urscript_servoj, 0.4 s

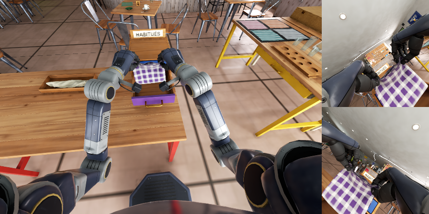R joints 22 32 -40 112 11 -50 12, 587 -59 331, 69 27 -67, 63 24 74, 0, tips 16 44 122, 23 57 126, 4 55 124, -12 50 122, -27 53 110. L joints 6 28 -20 112 12 -52 1, 588 57 333, 69 -27 -67, -62 24 -74, 0, tips 15 -46 124, 21 -58 127, 4 -56 126, -12 -44 120, -27 -49 109. Torso joints 590. Base. Head -6 54. Camera 106 -8 661, 58 -6 -81, -10 -100 0
servoj([0.3857, 0.5546, -0.7027, 1.9510, 0.1928, -0.8692, 0.2164]) # right
rq_move(255) # right
set_thumb([0.016, 0.044, 0.122]) # right
set_index([0.023, 0.057, 0.126]) # right
set_middle([0.004, 0.055, 0.124]) # right
set_ring([-0.012, 0.050, 0.122]) # right
set_little([-0.027, 0.053, 0.110]) # right
servoj([0.1006, 0.4847, -0.3481, 1.9469, 0.2161, -0.9093, 0.0090]) # left
rq_move(255) # left
set_thumb([0.015, -0.046, 0.124]) # left
set_index([0.021, -0.058, 0.127]) # left
set_middle([0.004, -0.056, 0.126]) # left
set_ring([-0.012, -0.044, 0.120]) # left
set_little([-0.027, -0.049, 0.109]) # left
set_torso([0.590])
set_base([0.000, 0.000, 0.0000])
set_head([-0.0979, 0.9493])

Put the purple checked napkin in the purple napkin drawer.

servoj([0.3925, 0.5857, -0.6955, 1.8127, 0.2471, -0.7510, 0.1729]) # right
set_thumb([0.018, 0.067, 0.110]) # right
set_index([0.020, 0.038, 0.118]) # right
set_middle([0.004, 0.049, 0.121]) # right
set_ring([-0.012, 0.051, 0.122]) # right
servoj([0.0900, 0.5103, -0.3485, 1.7996, 0.2335, -0.7743, -0.0097]) # left
set_thumb([0.019, -0.077, 0.108]) # left
set_index([0.020, -0.036, 0.118]) # left
set_middle([0.005, -0.045, 0.121]) # left
set_base([0.000, 0.000, -0.0001])
